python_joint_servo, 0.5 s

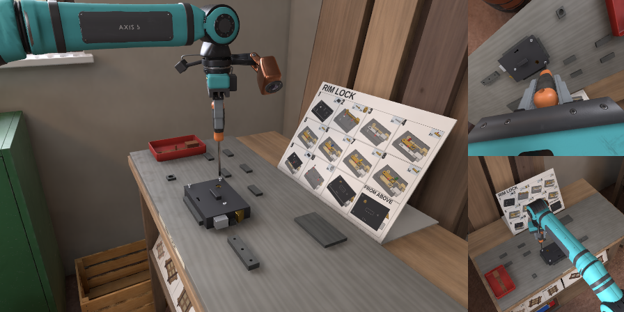R joints -4 9 81 0 90 20, 749 41 215, 0 -1 -100, 29 96 -1, 33. Camera 464 -708 478, 37 84 -41, 92 -40 0
arm.servo_j([-0.062, 0.157, 1.420, -0.006, 1.563, 0.354])
arm.gripper.move(0.033)

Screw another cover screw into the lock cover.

arm.servo_j([-0.056, 0.152, 1.425, -0.001, 1.559, -0.798])
arm.gripper.move(0.023)
